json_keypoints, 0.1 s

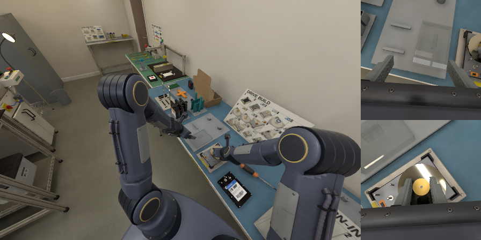R 506 23 52, 50 28 -82, 50 -87 0, 32. L 492 234 126, 61 -22 -76, -35 -94 0, 101. Camera 43 41 735, 61 34 -71, 49 -87 0
{"right": {"points": [446.1, -10.7, 150.1, 492.8, 45.9, 51.6, 518.8, 0.8, 51.8]}, "left": {"points": [419.0, 260.9, 217.7, 470.7, 177.6, 125.8, 512.6, 291.3, 126.2]}}

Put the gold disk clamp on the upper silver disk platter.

{"right": {"points": [445.6, -10.8, 148.7, 488.2, 52.1, 49.9, 521.7, -6.0, 50.2]}, "left": {"points": [419.1, 261.0, 217.7, 470.8, 177.7, 125.7, 512.7, 291.5, 126.2]}}
